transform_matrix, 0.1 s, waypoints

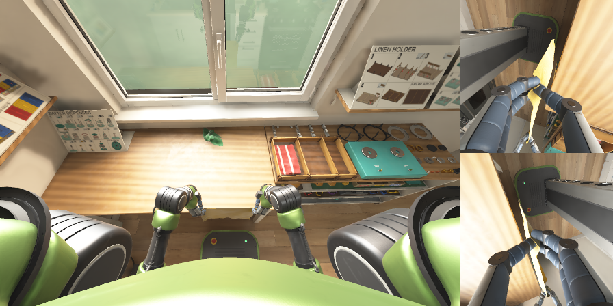R 249 -120 1018, -24 26 -94, -97 4 25, 0, tips 0 -5 145, 12 0 146, -12 3 148. L 246 128 1018, -24 -26 -94, 97 5 -26, 0, tips 0 2 145, 12 -3 146, -12 -4 147. Base. Head 0 58. Camera 99 0 1734, 53 0 -85, 0 -100 0
right matrix: -0.099 -0.966 -0.237 0.249 -0.966 0.036 0.257 -0.120 -0.240 0.255 -0.937 1.018; gripper: 0.000; thumb: 0.000 -0.005 0.145; index: 0.012 0.000 0.146; middle: -0.012 0.003 0.148
left matrix: -0.110 0.965 -0.237 0.246 0.964 0.045 -0.262 0.128 -0.242 -0.257 -0.936 1.018; gripper: 0.000; thumb: 0.000 0.002 0.145; index: 0.012 -0.003 0.146; middle: -0.012 -0.004 0.147
base: 0.000 0.000 0.000
head: -0.001 1.013

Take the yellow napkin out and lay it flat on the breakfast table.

right matrix: -0.097 -0.969 -0.227 0.248 -0.967 0.038 0.253 -0.121 -0.237 0.244 -0.940 0.978; thumb: 0.000 0.024 0.125; index: 0.012 -0.023 0.132; middle: -0.012 -0.022 0.132
left matrix: -0.105 0.969 -0.224 0.246 0.964 0.044 -0.261 0.129 -0.243 -0.244 -0.939 0.979; thumb: 0.000 -0.027 0.125; index: 0.012 0.020 0.133; middle: -0.012 0.020 0.133
base: 0.000 0.000 0.001
head: 0.002 1.013
